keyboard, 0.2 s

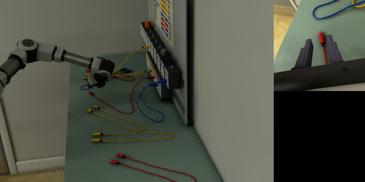R -274 805 1779, -42 65 63, 83 0 56, 28. Base. Camera 871, -3 43 90, 100 6 0

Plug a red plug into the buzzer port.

> f6 w1
